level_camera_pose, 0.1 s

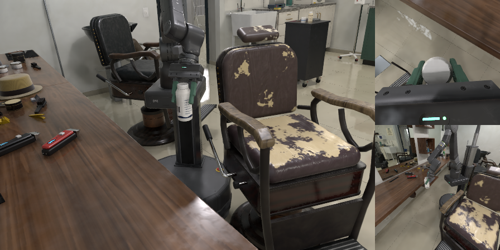R -36 344 966, -18 85 -50, -94 0 34, 51. Camera 674, -2 41 91, 100 6 0
R491586491482585450406500534051

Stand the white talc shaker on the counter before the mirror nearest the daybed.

R478586486477585452410500544035
